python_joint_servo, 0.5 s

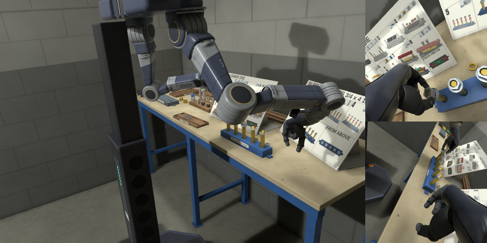R joints 84 50 -80 67 86 -90 -102, 376 -406 143, 0 0 -100, 14 99 0, 23, tips 16 20 124, 15 73 125, 7 43 74, -10 41 66, -21 39 60. L joints 36 14 -81 96 -17 -77 58, 440 53 130, 0 0 -100, -99 -17 0, 10, tips 15 -30 125, 15 -65 126, 7 -44 68, -10 -41 60, -21 -40 55. Torso joints 809. Base. Camera -357 -979 595, 43 83 -35, 87 -48 -8
right.servo_j([1.470, 0.880, -1.393, 1.175, 1.499, -1.576, -1.785])
right.gripper.move(0.023)
right.move_thumb(0.016, 0.020, 0.124)
right.move_index(0.015, 0.073, 0.125)
right.move_middle(0.007, 0.043, 0.074)
right.move_ring(-0.010, 0.041, 0.066)
right.move_little(-0.021, 0.039, 0.060)
left.servo_j([0.628, 0.244, -1.414, 1.672, -0.300, -1.347, 1.006])
left.gripper.move(0.010)
left.move_thumb(0.015, -0.030, 0.125)
left.move_index(0.015, -0.065, 0.126)
left.move_middle(0.007, -0.044, 0.068)
left.move_ring(-0.010, -0.041, 0.060)
left.move_little(-0.021, -0.040, 0.055)
torso.move(0.809)
base.move(0.000, 0.000, 0.000)

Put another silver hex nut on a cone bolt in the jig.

right.servo_j([1.468, 0.880, -1.393, 1.174, 1.499, -1.575, -1.785])
left.servo_j([0.987, 0.381, -1.699, 1.717, 0.108, -1.070, 0.454])
left.gripper.move(0.000)
left.move_thumb(0.016, -0.036, 0.123)
left.move_index(0.016, -0.059, 0.124)
left.move_middle(0.007, -0.045, 0.066)
left.move_ring(-0.010, -0.042, 0.058)
left.move_little(-0.021, -0.041, 0.052)
